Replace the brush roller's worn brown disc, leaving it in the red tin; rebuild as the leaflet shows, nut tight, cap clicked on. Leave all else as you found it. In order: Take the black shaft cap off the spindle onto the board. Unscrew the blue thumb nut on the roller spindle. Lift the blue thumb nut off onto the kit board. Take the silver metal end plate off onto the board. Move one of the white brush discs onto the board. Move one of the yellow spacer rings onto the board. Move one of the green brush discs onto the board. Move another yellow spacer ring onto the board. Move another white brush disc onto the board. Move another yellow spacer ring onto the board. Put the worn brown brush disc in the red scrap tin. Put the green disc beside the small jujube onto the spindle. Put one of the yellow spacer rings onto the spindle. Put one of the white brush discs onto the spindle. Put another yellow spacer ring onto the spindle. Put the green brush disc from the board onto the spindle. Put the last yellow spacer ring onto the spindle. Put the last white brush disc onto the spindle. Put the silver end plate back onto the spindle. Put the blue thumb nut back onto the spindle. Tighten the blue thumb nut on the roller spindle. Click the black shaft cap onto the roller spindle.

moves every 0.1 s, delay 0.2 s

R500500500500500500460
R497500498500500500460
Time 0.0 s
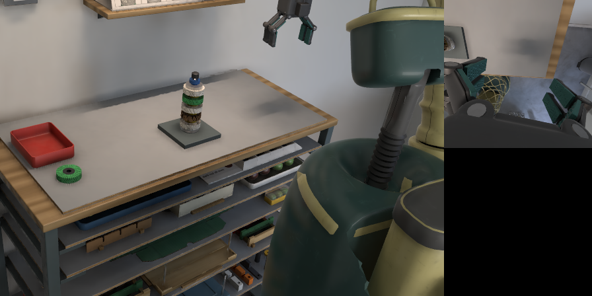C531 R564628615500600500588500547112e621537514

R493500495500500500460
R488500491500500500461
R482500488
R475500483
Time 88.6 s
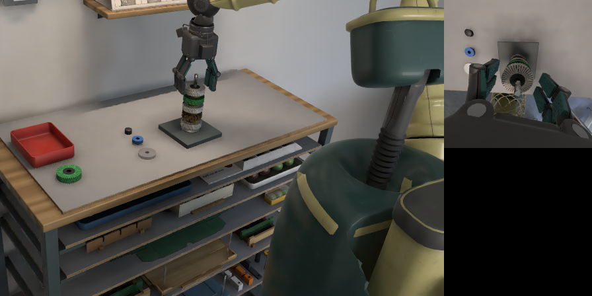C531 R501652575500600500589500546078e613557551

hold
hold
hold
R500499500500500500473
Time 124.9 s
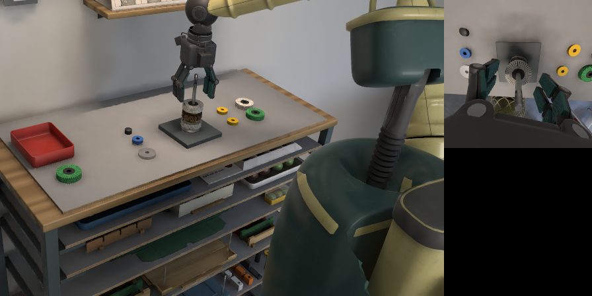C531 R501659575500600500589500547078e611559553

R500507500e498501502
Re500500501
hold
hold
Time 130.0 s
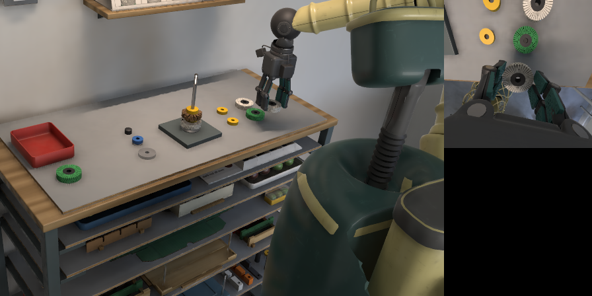C531 R558671596500600500589500546055e663567561

R499515499e496503504
R500510500e497502503
R500507500e498502503
R500507500e498502503
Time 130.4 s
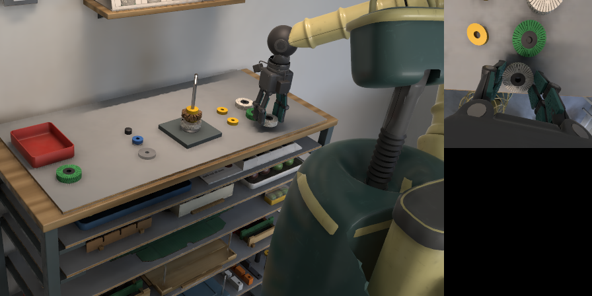C531 R558679596500600500589500546055e661568563

R500505500e498501502
Re499500500
hold
hold
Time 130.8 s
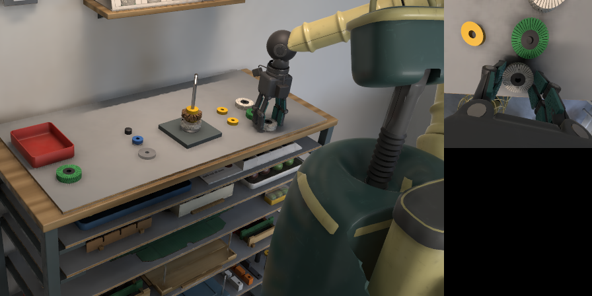C531 R558682596500600500589500546055e660569564

hold
hold
R499499500500500500518
hold
hold
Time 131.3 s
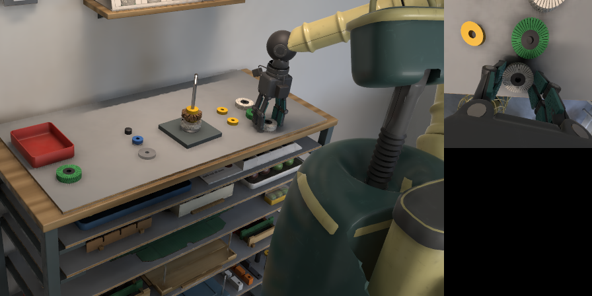C531 R558682596500600500589500546055e660569564

R500500499
hold
hold
hold
R499494500
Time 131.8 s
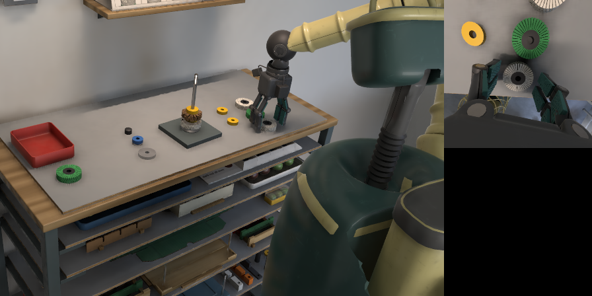C531 R558682596500600500589500546074e660569564

R499487499
R499479498e506496494
R498473498501500500500e507494492
R494471492505500503500e507487484
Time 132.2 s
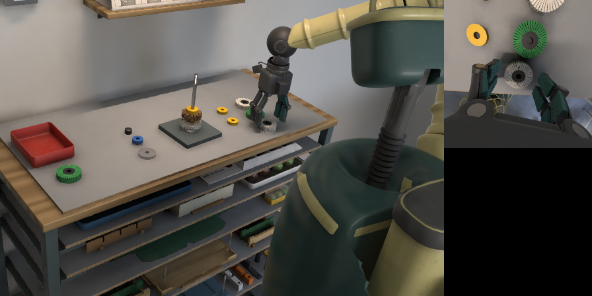C531 R558677595500600500589500546074e661568563

R489470484510500505480e506480475
R484468478513500507500
R480467476515500508500
R478469475515500509500
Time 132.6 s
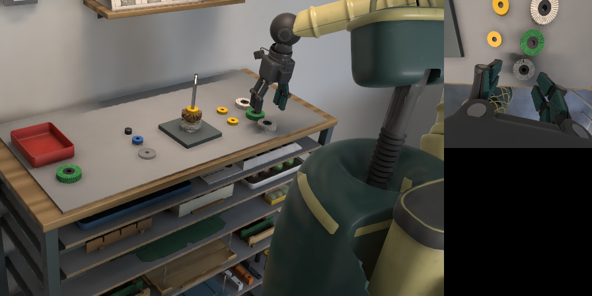C531 R553663590494599513589500546053e664560553

R475472473515500509500e497479470
R471478473514500508500e495493491
R466485475513500508500e489501507
R460491476512500508500e479505515
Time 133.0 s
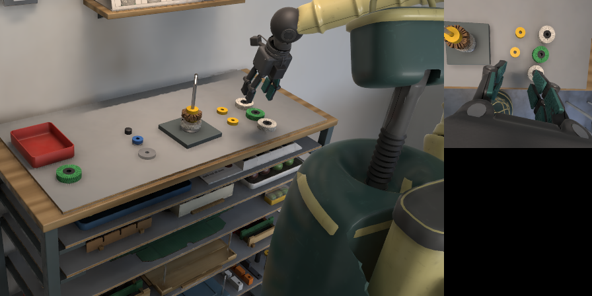C531 R542651579483592535589499546054e661551541

R456494475512499507500e467499507
R455495474512499507500e458490492
R456495474512500507500e457492493
R462497479512500507500e460494494
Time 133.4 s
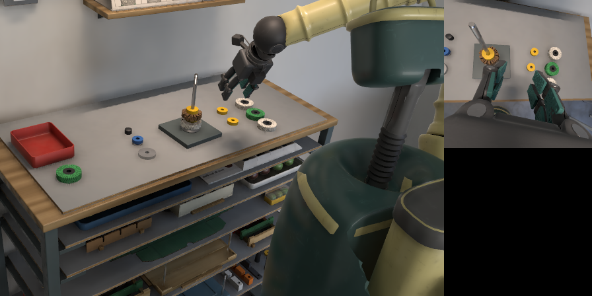C531 R526648570475583550589499546054e652551544

R468502488510500506500e464493489
R476506496506499504500
R482509502
R488514510
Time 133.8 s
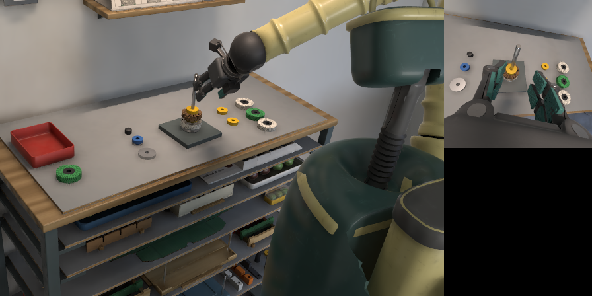C531 R510648563468572562589499546054e634547540

R490517514
R490519516
R491519516e485509513
R493515513e489508511
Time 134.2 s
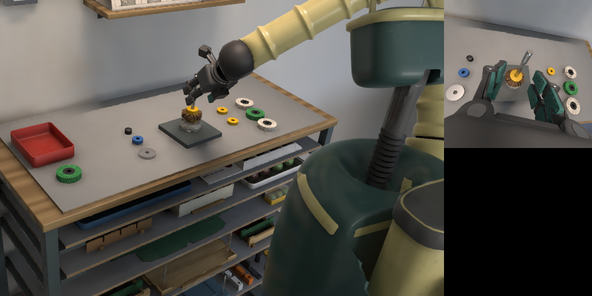C531 R505654568468571562589500546054e626549541

R495510509e492506508
R498504504
hold
hold
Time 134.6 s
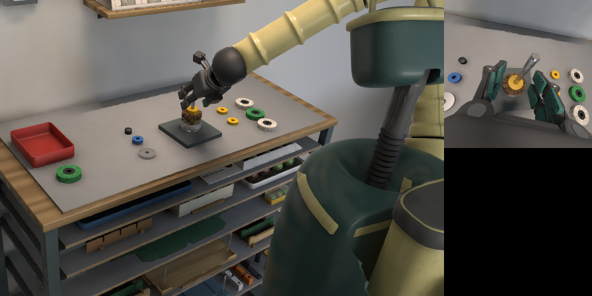C531 R502660573468571562589500546054e621552546

hold
R499503501
R498505504
R498506505
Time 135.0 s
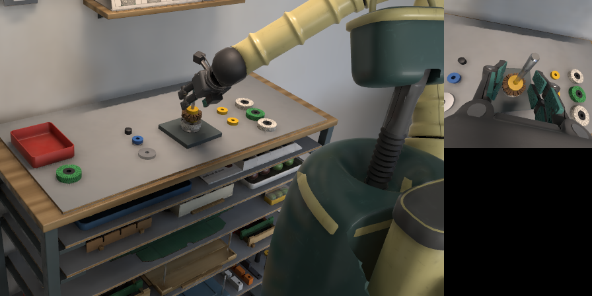C531 R502660573467571563589500547054e620552547

R498506505
R498506505
R498505505
R499503503
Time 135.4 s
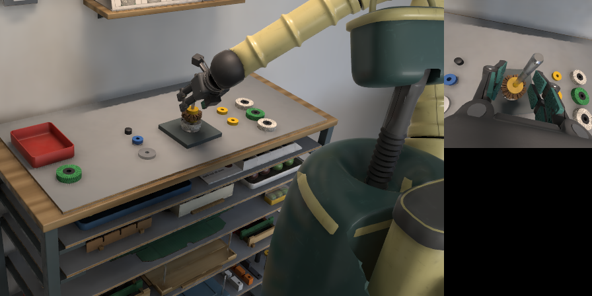C531 R501663575467571562589500547054e619553548

hold
hold
R500500499500500500474
hold
hold
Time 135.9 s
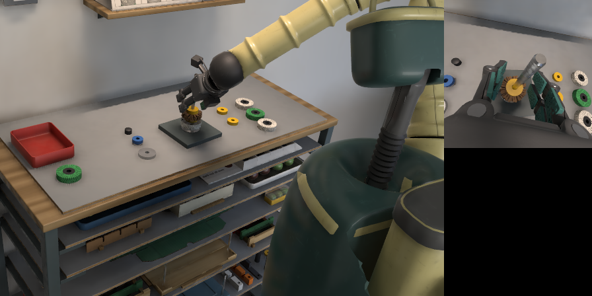C531 R501664576467571562588500547054e618554549

hold
hold
hold
R500496501
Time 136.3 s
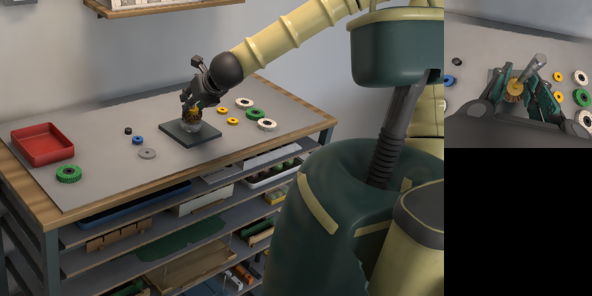C531 R501664576467571562588500547031e618554549

R500492501
R500489501
R500487501
R500483501e508497497
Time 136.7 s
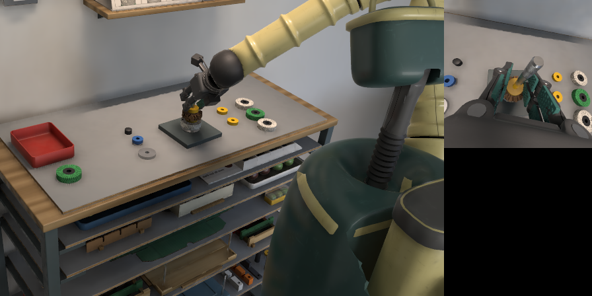C531 R501662576467571562588500547031e620553548

R500478501e510496496
R500477501e510495495
R499477501e509495494
R499477501e509495494
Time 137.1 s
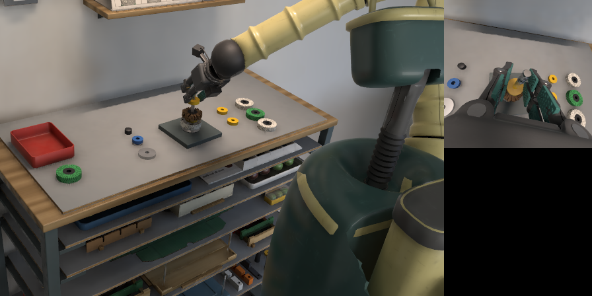C531 R501654576467571562588500547031e624552546

R499476501e510496494
R500476500e510496495
R499476500e509496494
R499476500e508496494
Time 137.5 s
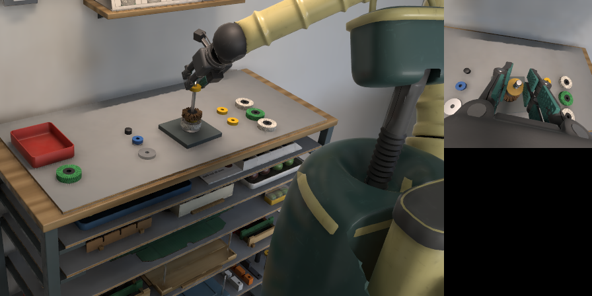C531 R501646576467571562588500547031e627550544

R499478500e507497496
R500482500e506498497
R500486500e505498497
R499492499e502499498
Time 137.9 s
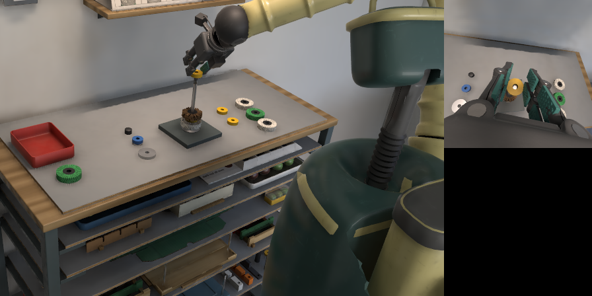C531 R501636576468571562588500547031e631549542

hold
hold
hold
R506500501
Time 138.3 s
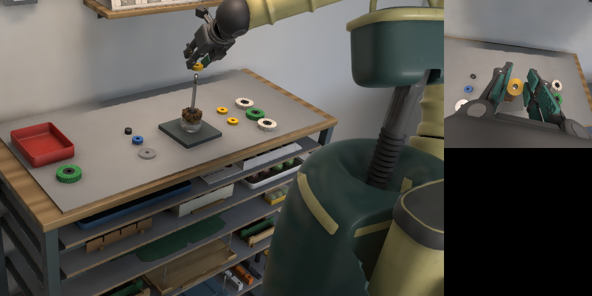C531 R501632576467571562589500547031e632548541

R513499502
R522499503e522501502
R529499505e530503504
R537499507e538504503
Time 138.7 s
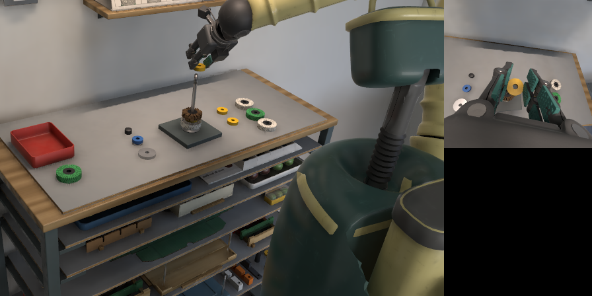C531 R503632576467571563588500547031e635548541

R544498508500501500500e548513513
R546499508e552521522
R545503510e550528526
R538510509e542530527
